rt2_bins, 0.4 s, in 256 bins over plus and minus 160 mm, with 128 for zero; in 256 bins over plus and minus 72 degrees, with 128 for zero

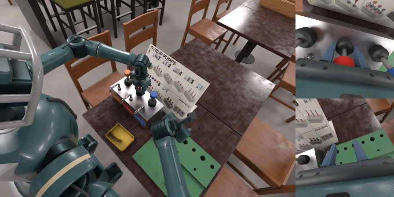R 469 -320 241, 69 -13 -71, -18 -98 0, 44. L 519 -2 141, 0 0 -100, 1 -100 0, 45. Base. Camera 122 -376 850, 45 35 -82, 69 -72 7

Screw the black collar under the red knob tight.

0 128 128 128 128 128 128 153 128 128 128 128 128 68 119 128 128 128
